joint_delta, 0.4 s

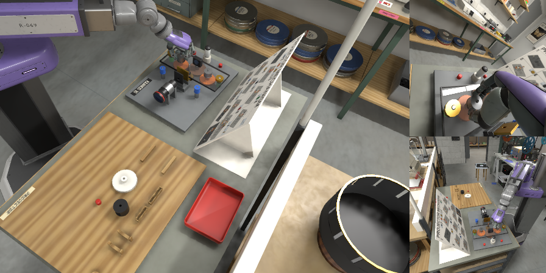R joints -67 87 58 -2 -49 3, 298 603 68, 0 0 -100, 44 90 0, 25, tips 15 27 121, 23 67 123, 6 67 122, -9 30 75, -17 31 66. Torso joints 662. Base. Camera 1033 111 842, -42 37 -83, 59 80 6

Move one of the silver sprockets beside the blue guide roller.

R501538498502462497485t501514496i499493498m500494498r500498494l501499494 B500500500
